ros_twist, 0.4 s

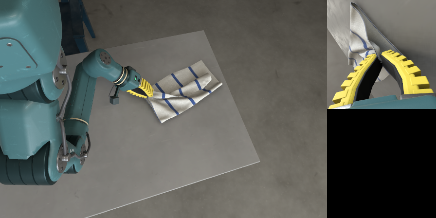R 251 109 28, 64 -30 -71, -64 30 -70, 0. Camera 121 -228 817, 19 31 -93, 95 -30 10

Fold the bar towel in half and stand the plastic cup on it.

twist: {linear: {x: 0.000, y: 0.000, z: 0.000}, angular: {x: 0.00, y: 0.00, z: 0.00}}
gripper: {position: 0.000}
